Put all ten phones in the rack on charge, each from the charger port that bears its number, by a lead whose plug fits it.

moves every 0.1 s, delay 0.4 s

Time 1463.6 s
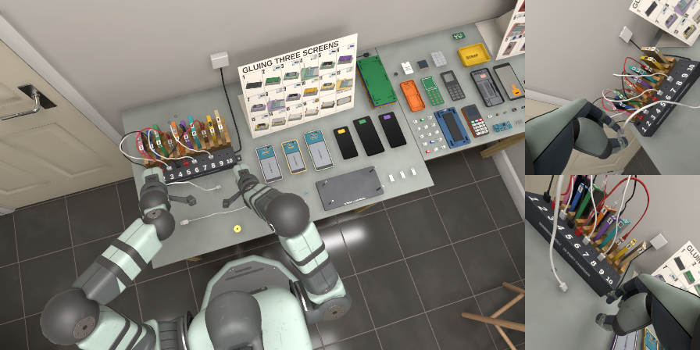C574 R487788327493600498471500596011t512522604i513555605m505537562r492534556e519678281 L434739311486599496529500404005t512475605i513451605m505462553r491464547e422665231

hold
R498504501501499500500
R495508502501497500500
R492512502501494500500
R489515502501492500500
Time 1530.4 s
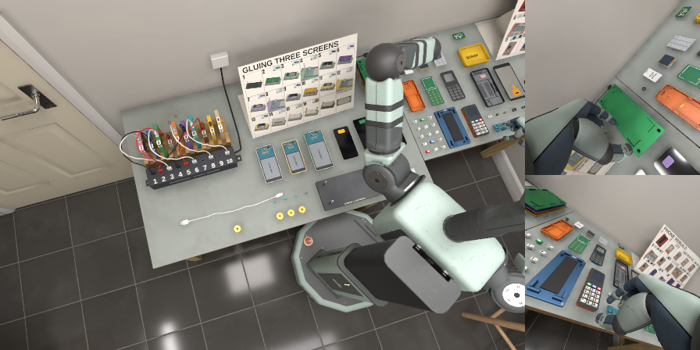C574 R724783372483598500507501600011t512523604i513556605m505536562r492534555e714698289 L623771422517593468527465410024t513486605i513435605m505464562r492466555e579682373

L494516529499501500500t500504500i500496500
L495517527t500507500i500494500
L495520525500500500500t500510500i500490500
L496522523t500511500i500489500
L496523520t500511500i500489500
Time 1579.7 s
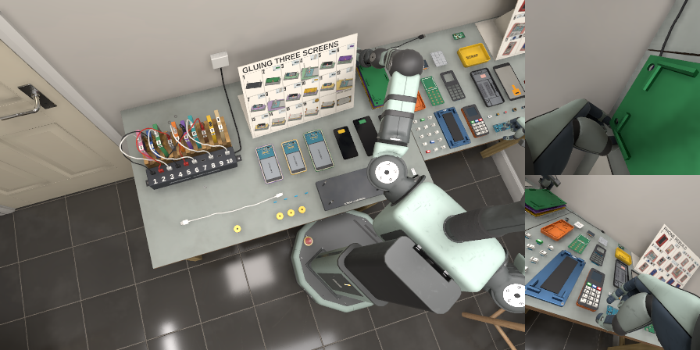C574 R724783372483598501507501600011t512523604i513556605m505536562r492534555e714698289 L596809455479598494532501405001t512471605i514453605m505463560r492466553e605709389

L499497499t502484495i502513495r500500498
L498494500t502483494i502514494m500500498r500500498
L498491500t502486495i502512495m500500498r500499498
L498490499t502492497i501506498m500500498
L499488499t502492497i501506498r500499499
L500487498t501503502i499495502m500501508r500501507
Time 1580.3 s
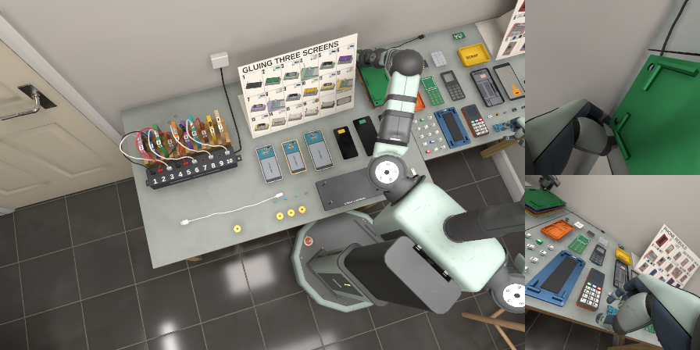C574 R724783372483598500507501600011t512523604i513556605m505536562r492534555e714698289 L596809455479598494532501405000t512468604i514455604m505463556r492466550e604708389

L500501498t501500502i499499502
Lt501498501i500501501
Li500504500
Lt500492497i501508497m500499500r500499500
Lt501486495i502513495m500500497r500500498
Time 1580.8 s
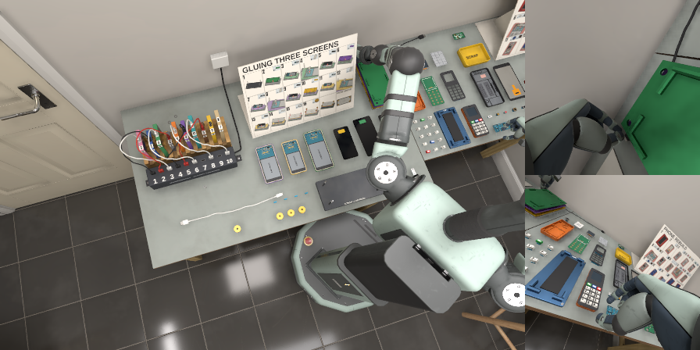C574 R724783372483598501507501600011t512523604i513556605m505536562r492534555e714698289 L596804456479598494532501405000t512466604i514455605m505464558r492466552e603706388

Li503514494
Lt501494497i501506497m500501499
L500499499t501506500i500495500m500500502r500500501
Lt501512500i499489500r500500502
Li499489500
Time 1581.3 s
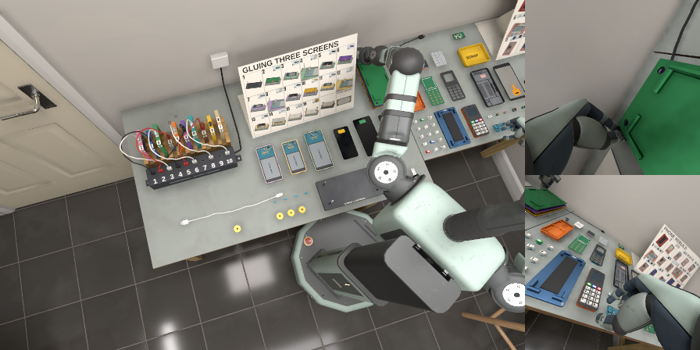C574 R724783372483598500507501600011t512523604i513556605m505536562r492534555e714698289 L596806456479598494532501405000t512464604i514456605m505463561r492466555e604707388

Lt500508500
hold
hold
hold
hold
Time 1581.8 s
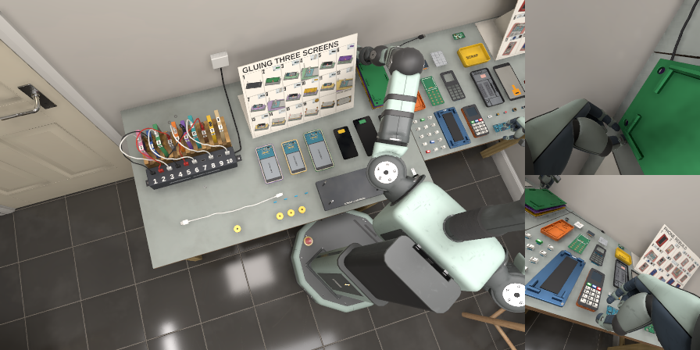C574 R724783372483598500507501600011t512523604i513556605m505536562r492534555e714698289 L596806456479598494532501405004t513473604i513448605m505464562r492466555e604707388

hold
L501500499
L502502499
L503504499
L502503499
L501502498
L500502498
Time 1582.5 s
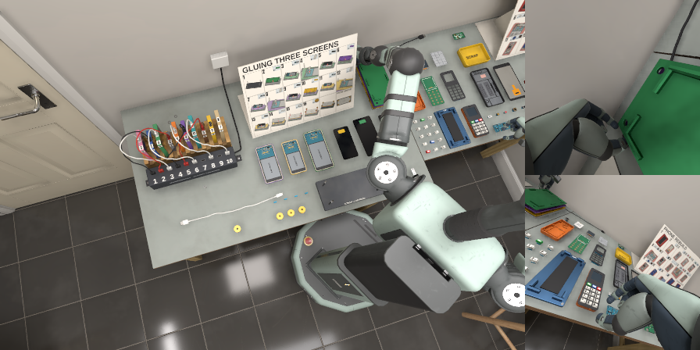C574 R724783372483598500507501600011t512523604i513556605m505536562r492534555e714698289 L596806456479598494532501405009t513476604i513445605m505464562r492466555e604707389

L499503498
hold
hold
L500498499
hold
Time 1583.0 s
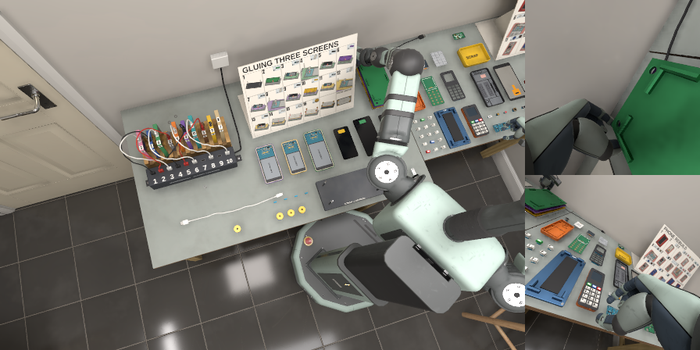C574 R724783372483598500507501600011t512523604i513556605m505536562r492534555e714698289 L597809456479598494532501405009t513476604i513445605m505464562r492466555e605709389

Lt500499500i500501500
Lt500496500i500504500
hold
Lt500496500i500504500
Lt500496500i500504500
Li500504500
Lt500496500i501504500
Lt500498499i500502499
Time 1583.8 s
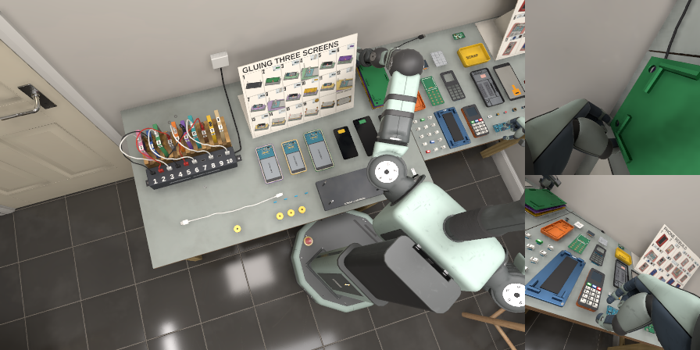C574 R724783372483598500507501600011t512523604i513556605m505536562r492534555e714698289 L597809456479598494532501405005t513473604i513448605m505464562r492466555e605709389

Lt501495498i501505498m500500498r500500498
Lm500500497
Lt500494499i501506499r500500497
Lt500495499m500500497
Lr500500498
Lm500500497r500500498
hold
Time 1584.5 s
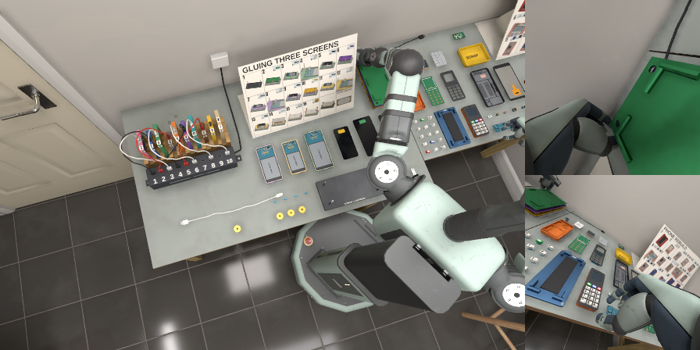C574 R724783372483598500507501600011t512523604i513556605m505536562r492534555e714698289 L597809456479598494532501405000t513470604i513451605m505463560r492466554e605709389

L500499498
Lr500499499
L499499498
L497500497500500501500
L496500497499500502500
L494500496499500503500
L494500496499500504500
